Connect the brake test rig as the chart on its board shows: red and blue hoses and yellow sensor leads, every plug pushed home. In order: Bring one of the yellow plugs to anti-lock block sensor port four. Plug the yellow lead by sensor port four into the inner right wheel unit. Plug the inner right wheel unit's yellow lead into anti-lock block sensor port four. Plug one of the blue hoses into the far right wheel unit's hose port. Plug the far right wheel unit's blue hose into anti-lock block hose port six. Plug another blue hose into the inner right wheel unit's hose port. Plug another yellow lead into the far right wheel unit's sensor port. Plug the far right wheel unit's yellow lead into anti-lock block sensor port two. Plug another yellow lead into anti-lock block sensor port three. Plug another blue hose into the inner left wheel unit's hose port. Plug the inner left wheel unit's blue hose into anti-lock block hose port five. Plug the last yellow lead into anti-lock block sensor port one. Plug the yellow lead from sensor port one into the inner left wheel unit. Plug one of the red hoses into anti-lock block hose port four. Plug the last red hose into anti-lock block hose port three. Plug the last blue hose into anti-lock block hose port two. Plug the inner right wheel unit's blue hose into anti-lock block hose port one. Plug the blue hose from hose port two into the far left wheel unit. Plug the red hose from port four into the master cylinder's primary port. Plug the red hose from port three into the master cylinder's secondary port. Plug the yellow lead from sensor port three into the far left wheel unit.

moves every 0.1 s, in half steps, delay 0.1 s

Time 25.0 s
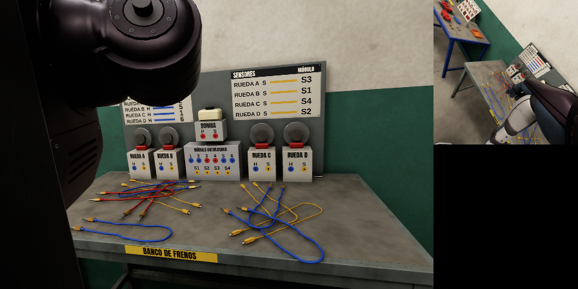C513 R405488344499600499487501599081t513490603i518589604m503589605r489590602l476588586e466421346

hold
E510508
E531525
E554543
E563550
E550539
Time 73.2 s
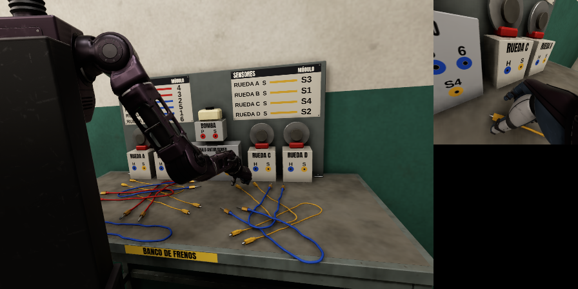C513 R519597492479583551593500537040t512505607i513579607m505536562r492533555l482533549e478546402

hold
hold
Rt500505500i500494501
R498500501498498499500t500511497i500488496
R498502501498494499500t500512494i500489494
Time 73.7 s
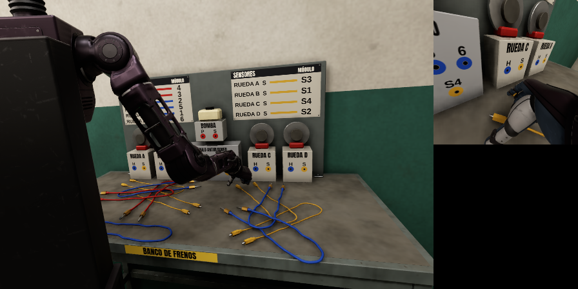C513 R519597492479584551593500537055t513493604i513585605m505536562r492533556l482533550e478546402

R496504501495492497500t500512488i500488486
R494506502493490496500t500511489i500490490
R495506503493488496500t501512492i501489493
R495506503493488496500t501511496i501490498
R495508503493488498500i501495500
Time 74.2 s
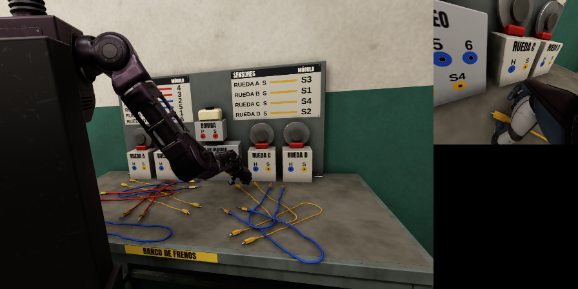C513 R519599493478587545589500545026t513513591i513565592m505536562r492533556l482533550e481544403

R496506501493490498500t500503500i500495500
R498506501495492497500i501496500
R498508501i500496500
R498508501t500502500
R496508501
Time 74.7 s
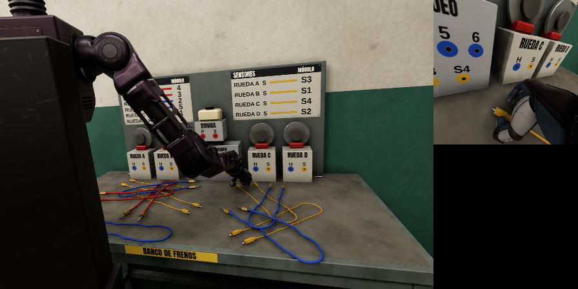C513 R519601493477589540586500551017t514517591i514558592m505536562r492533556l482533550e484543404

R496508501t500505498i501495498m500500499r500500499l500500499
R498508499t500502500i500499500m500501500r500501500l501500500
R498508499t501505498i501495498m500500499r500500499l500500499
R498510501t500500501i499503501m500500501r500500501l500500501
R498510501
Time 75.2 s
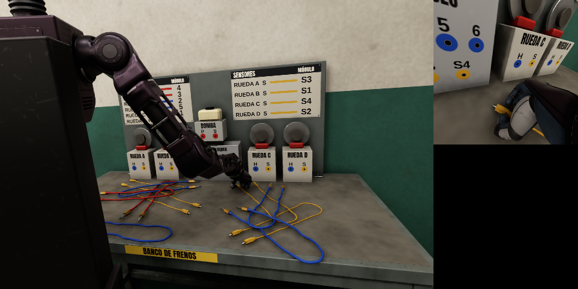C513 R518603493477589540586500551010t514523590i515554591m505536562r492534555l482533549e483543405

R498508501
R498508501i500501500
R498508501
R498508499
R498498501
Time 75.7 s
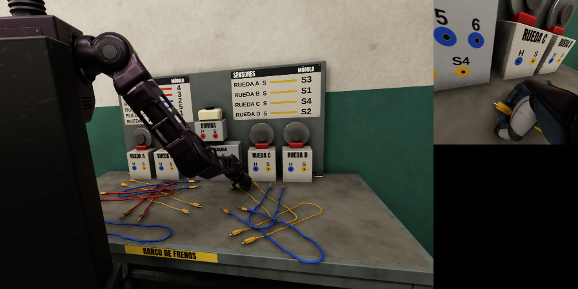C513 R519605493477589540586500551013t514521590i514557591m505536563r492534556l482533550e483543406

R498498501
hold
hold
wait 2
R496498499498504501500t500505500i500495500
R493498498498512501500
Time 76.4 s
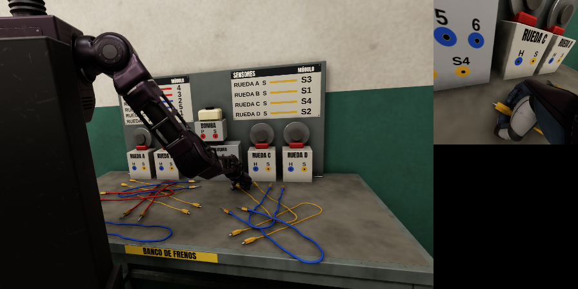C513 R519605493477589540586500551013t514521591i514557591m505536563r492534556l482533550e483543406

R493500498500516500500
Ri501495500
hold
Rt500497500i500495500
Rt500499499i500499499r500500499
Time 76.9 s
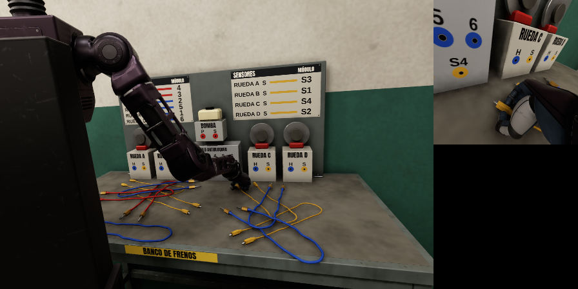C513 R518605492480589541590500544005t514526591i515551592m505536563r492534556l482533550e478546406

Rt500502498i500498498m500500498r500500498l500500498
Rt501505498i501497498m500500497r500500497l501500498
R498502501t501504499
R498502501t501504499i501496499m500500497r500500498l501500498
R498502501i500496499m500500497r500500498
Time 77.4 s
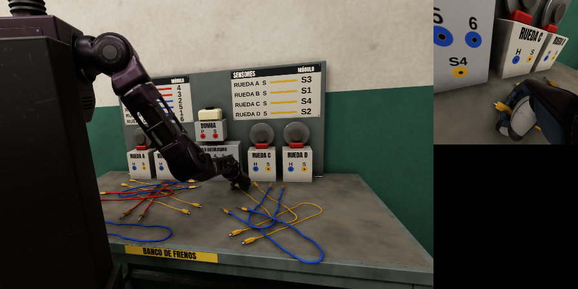C513 R518605492480589541590500544004t515526589i516549591m505536560r492534553l483533549e478546406

Rt500504499r500500498l500500498
Ri500495498m500500497r500500498l500500498
Rr500500498
Rm500500497r500500498l500500498
hold
Rr500501498l500501498
Rm500501499
R498500501
R498498501
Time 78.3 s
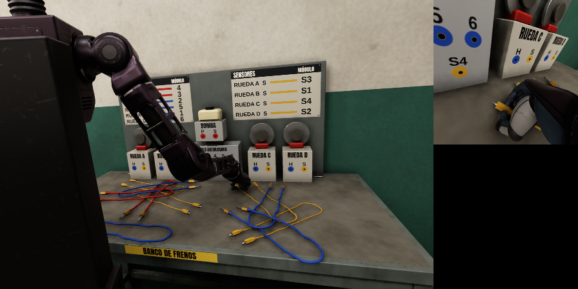C513 R518605492480589541590500544004t515526590i515548591m505537554r492534548l482534544e478546407

R498494501m500501499r499501499l500501499
R498488501
R498482501t500505498i501495498
R498480501
R499478502
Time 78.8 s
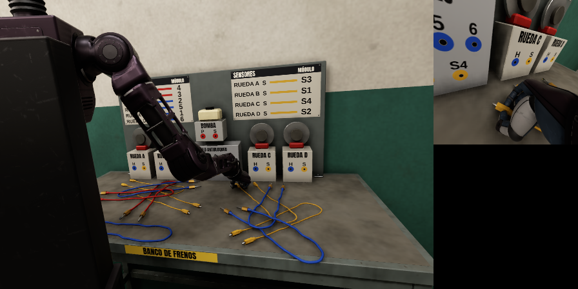C513 R518603492480589541590500544004t514527590i515548591m505538553r491535547l482535543e479545406

R500478500t501505498r500501499
R500478500
R498482501t501504499i501496499r500501500
R498488501i500497499m500500501l500500501
R498494501t500502500i500498499m500499502r500500502
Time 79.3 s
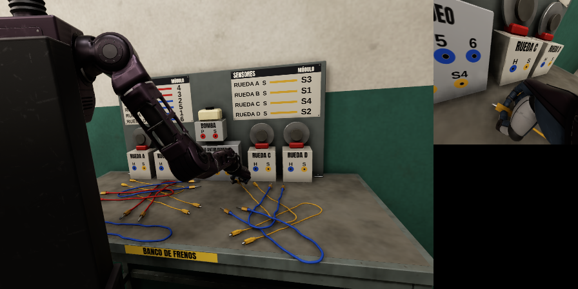C513 R518598493480589541590500544003t514527590i516548592m505538553r491536547l482535543e480545404

Rm500499503r500499502l500499502
Rm500499503r500499502l501499502
Rr500499502
R498498499t501503499i501497499m500500502
hold
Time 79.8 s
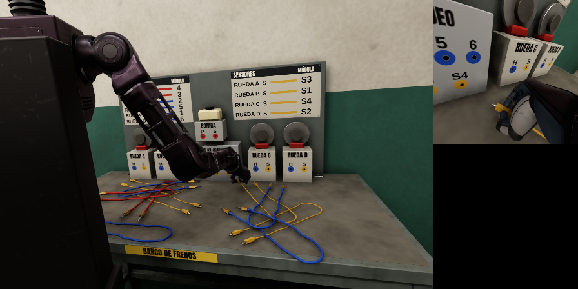C513 R518598493480589541590500544003t514527590i515548592m505537556r492535550l482534545e480545404

hold
hold
R495498503500506500500
R493498504498512501500
R489496505498520499500
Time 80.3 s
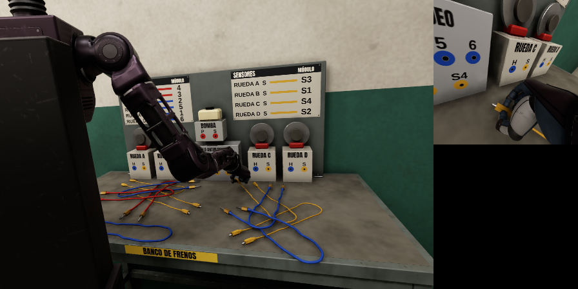C513 R518598493481589542591501541003t515527590i516548592m505537557r492535550l482534545e479545404

R487496507498526499500
R485496512499528498500
R483496515500530500500
R483498515498530501500
R484498517498528499500
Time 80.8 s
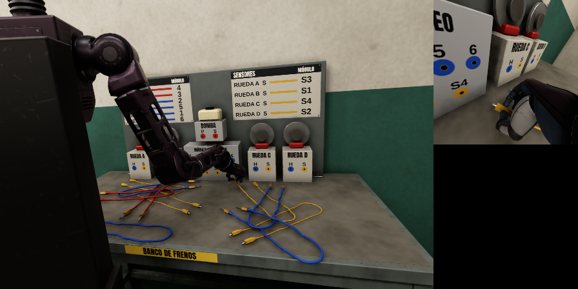C513 R515597495490589544598501520002t515527590i516547592m505537557r492535550l482534545e468550410

R482500517498528499500t500504499i500496498m500500499
R482498517498530499500r500500499e473500538
R482498519498530499500m500500498r500501499l500501499e487496537
R485498521498528499500e495492536
R485498521500528500500t501503499i501497498e496492538
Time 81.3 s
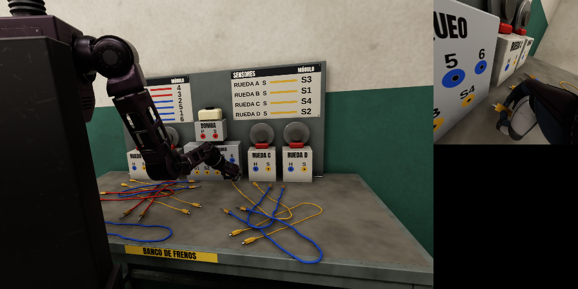C513 R511597499502590543600500494002t514528591i515547592m505537556r492535550l482534545e460551420

R483496521500528500500m500500501r500500501l500499501e490490542
R481498524498518501500
R482500525498508501500r500499501
R485500522
R488500518
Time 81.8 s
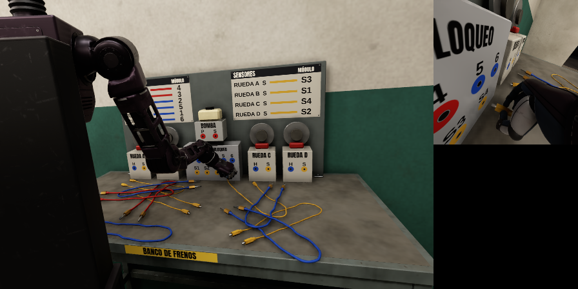C513 R508597505509591542598500479002t514528591i516548592m505537556r492535550l482534545e457549429

R490498511
hold
hold
hold
R499500498501502498500t501504498i500496498m500500501
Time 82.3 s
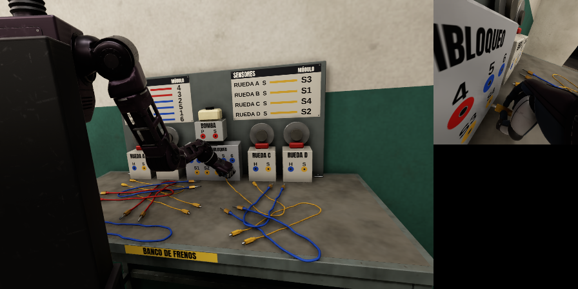C513 R507597507509591542598500479002t514528591i516548592m505537556r492535550l482534546e456548432

R500500500501506498500t501506497i500494497m500500499r500501499l500501499
R499500502504510499500i501494497m500500498r500501498
R497498503504510499500l500501498
R497498503504510499500i501493496m500500498r500501498
R498498501502508499500m500501498
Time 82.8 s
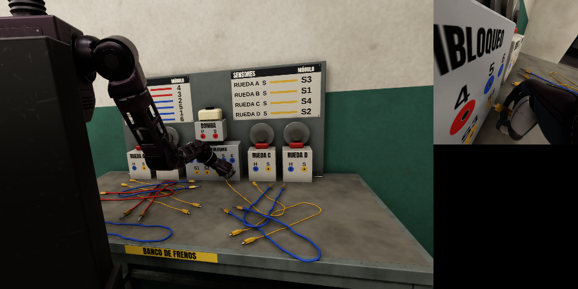C513 R507597508512590543596500474002t515528590i516548592m505537555r492536549l482534544e455547433

hold
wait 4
R498500501t501509496i502491494
Rt501511495i502489493r500500499
R501500502t502511495
R501500502
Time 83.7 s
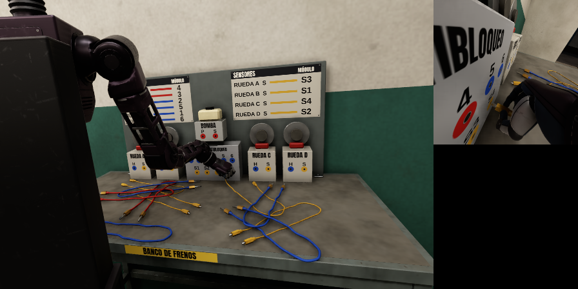C513 R507597508513589543596500470002t515528590i516547592m505538553r492536548l482535543e455547434

Ri500489493
R499498502
hold
R499498502
R499498504t502513493i503487491l500501499
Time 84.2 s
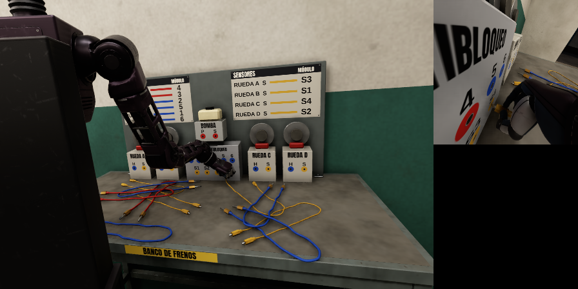C513 R507597509513589543596500470002t515528591i515547592m505538553r492536547l482535543e455547435

Rt503516491i504485489
R498498501t503518490i504483487
hold
hold
hold
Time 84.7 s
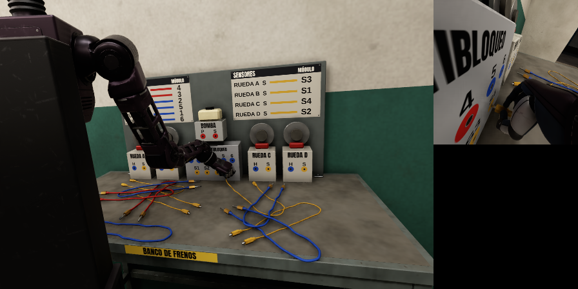C513 R507597509513589543596500470002t514528591i515547592m505538553r492536547l481536542e455547435

hold
hold
Rt503518489i504482486
Rt503519488i504481485
R498500501t504521486i505480483
Rt504522485i505479482
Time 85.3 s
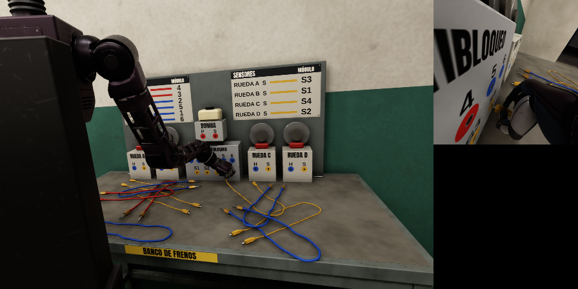C513 R507597509513589543596500470002t514528591i516547592m505538553r492536547l481536542e455547435

hold
hold
hold
hold
hold
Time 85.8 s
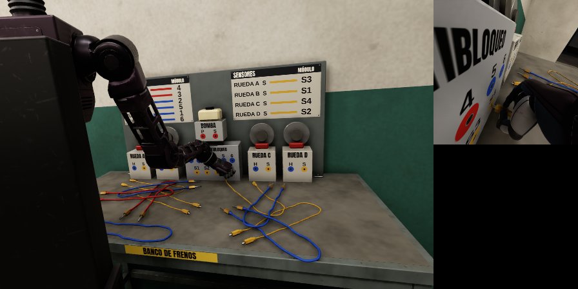C513 R507597509513589543596500470002t515529591i516547592m505538553r492536547l481536542e455547435

hold
hold
hold
hold
hold
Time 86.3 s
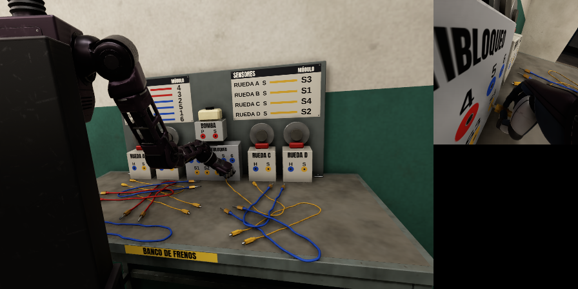C513 R507597509513589543596500470002t515529591i516547592m505538553r492536547l481536542e455547435

hold
hold
hold
hold
hold
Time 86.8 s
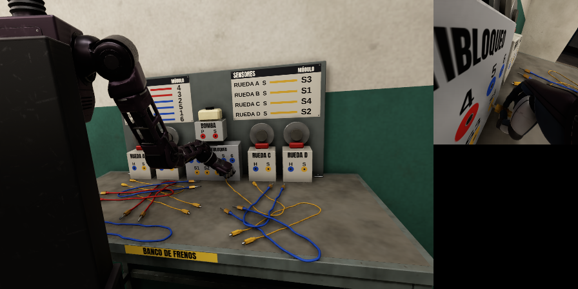C513 R507597509513589543596500470002t515529591i516547592m505538553r492536547l481536542e455547435

hold
hold
hold
hold
hold
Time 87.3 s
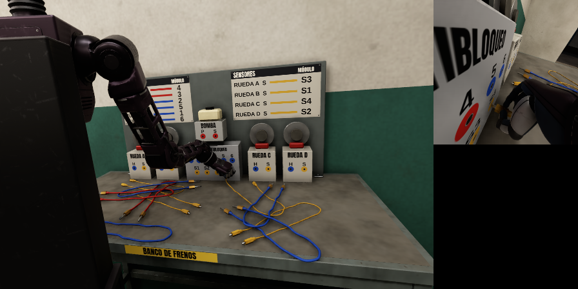C513 R507597509513589543596500470002t515529591i516547592m505538553r492536547l481536542e455547435

hold
hold
hold
hold
hold
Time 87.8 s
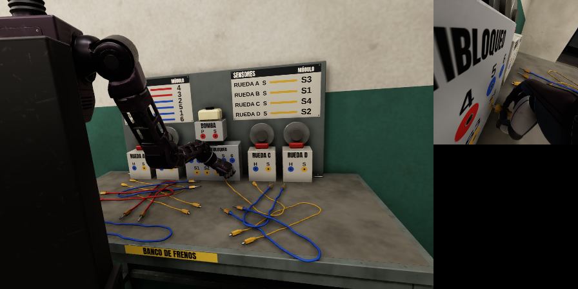C513 R507597509513589543596500470002t515528591i516547592m505538553r492536547l481536542e455547435

hold
R498498499
R497498497
R497498497500498500500t503521485i505480484
R499496496500492500500t502517489i503484488m500500499
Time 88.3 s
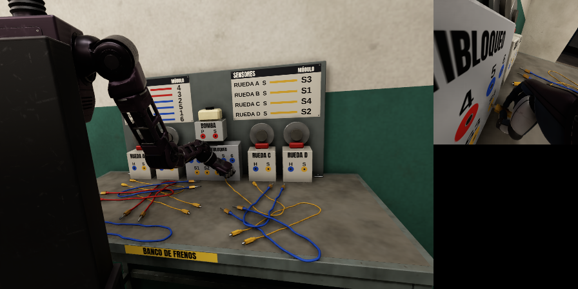C513 R507597509513589543596500470002t515528592i516547592m505538553r492536547l481536542e455547434

R501494498500488500500t501513492i502489492r500501499
Rt501512493i502490493
hold
R498498501
R499498502
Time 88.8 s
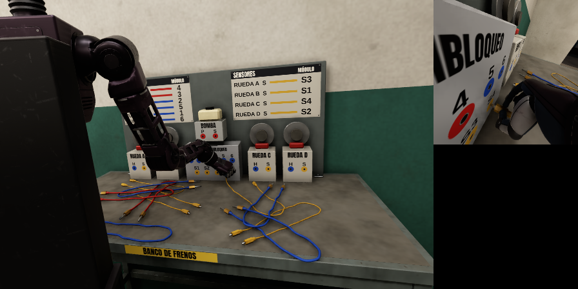C513 R507596508511589544597500476002t516528592i516546592m505538552r492537546l481536542e456548432

R499496504
hold
R499498502t501513492i501489493m500500501r500499501
R499500502t501512493i501490494
R499500504t501513492i501489493
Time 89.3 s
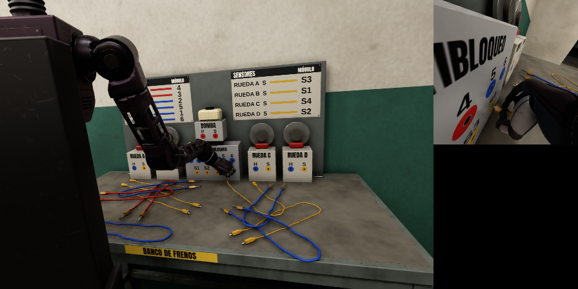C513 R507596509511589544597500476002t515528592i517546592m505538552r492537546l481536542e456547433

Rt502515491i501487492
R499498504t503517489i501485489
Ri502485490
R499498504t504513492i502489493m500500499r499501499
R499498504t504515491i503487492
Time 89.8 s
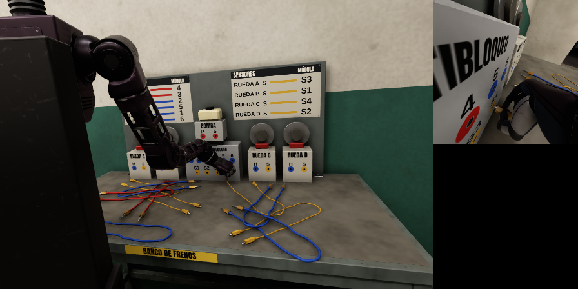C513 R508596509511589544597500476002t513528591i516546592m505538553r492536547l481536542e456547434

R500498506t504518489i503485490
Rt505520487i504484488
R498500501t505522484i505481485m500500501r500499500
Rt506524483i505480484
R498500501
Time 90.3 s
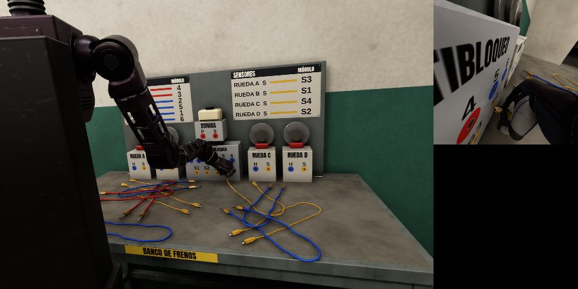C513 R508596510511589544597500476002t513528591i516546592m505538552r491537546l481536542e456547434

hold
hold
hold
hold
R499498502
R499498504
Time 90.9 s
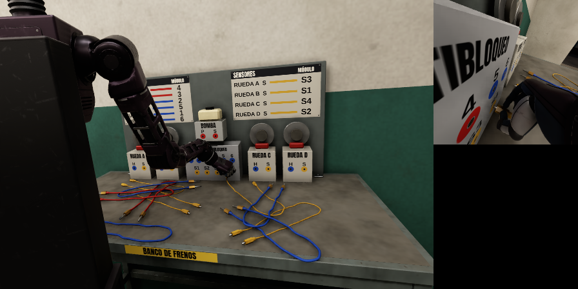C513 R508596510511589544597500476002t514528592i516546592m505538553r491536547l481536542e456547434

hold
hold
hold
hold
R498500501
hold
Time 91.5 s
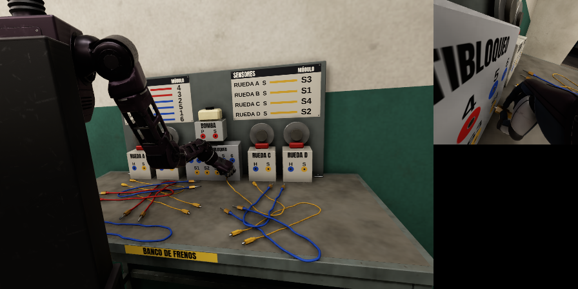C513 R508596510511589544597500476002t514528592i516546592m505538553r491536547l481536542e456547434

R496498501
R498496499t506524481i505481485
R498498501
R499498502i504482486
R501498504t505523482i504482487
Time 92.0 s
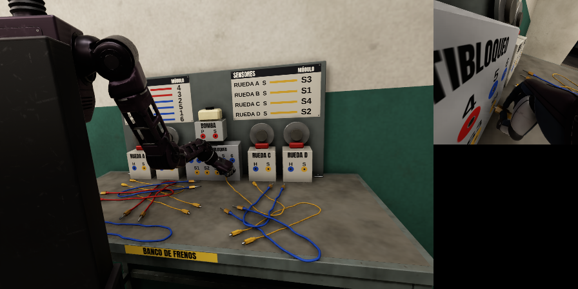C513 R507596510511589544597500476002t514528592i516546592m505538553r491536547l481536542e456547434

Rt505524481i504481486
R499496504
R501496504i504481485
R502498501
R502500499
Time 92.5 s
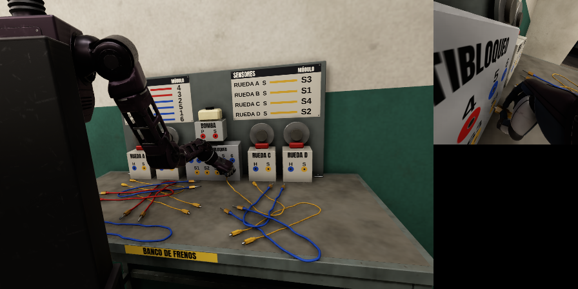C513 R508596510511589544597500476001t514528592i516546592m505538553r491536547l481536542e456547434

hold
R499502498
R501502498
R504502501
hold
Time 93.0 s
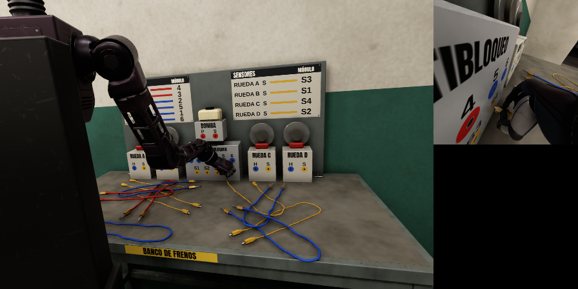C513 R508596510511589544597500476001t514528592i516546592m505538553r491536547l481536542e456547434

R501500504
hold
hold
R502500506
R500498508
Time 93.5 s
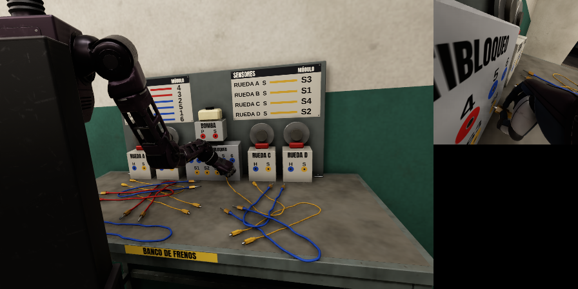C513 R508596510511589544597500476001t514528592i516546592m505538553r491536547l481536542e457547434

hold
R502502506
R499502504
hold
R496500501
